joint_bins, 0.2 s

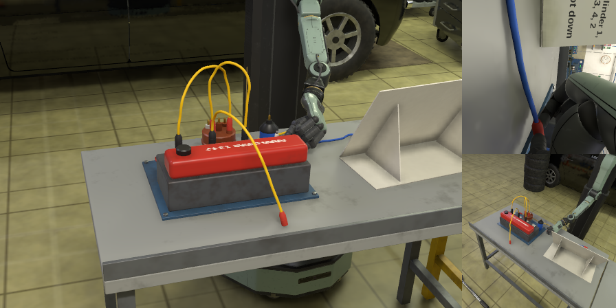R joints 18 -10 72 -90 -18 34, 470 -230 22, 13 -80 -59, 99 14 3, 3, tips 22 40 129, 24 69 131, 8 54 76, -14 52 67. Torso joints 835. Base. Camera 1935 -1005 843, -83 33 -46, 36 93 2

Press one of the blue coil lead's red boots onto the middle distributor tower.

139 135 119 118 135 135 0 128 128 128 128 128 128 128 128 128 128 128 128 128 128 128 128
